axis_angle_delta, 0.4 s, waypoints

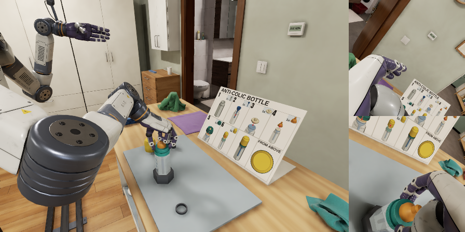R 551 -149 160, 0 0 -100, 96 -28 0, 40, tips 11 18 124, 24 72 125, 8 75 125, -10 43 56, -22 42 51. L 447 275 543, 53 -82 -22, -84 -54 0, 96, tips 15 12 123, 21 -106 124, 4 -106 125, -13 -107 122, -28 -104 102. Base. Camera 341 -684 525, 41 82 -40, 89 -46 -3

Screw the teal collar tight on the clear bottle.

right rotation: 0.03 0.01 -1.00 1.5; gripper: 2.7; thumb: 0.8 2.0 -0.4; index: -0.2 -0.7 -0.2; middle: -0.1 -1.1 -0.3; ring: 0.0 0.0 0.0; little: 0.1 0.0 0.0
left position: 0.0 -0.1 0.0
base: 0.0 -0.1 0.0
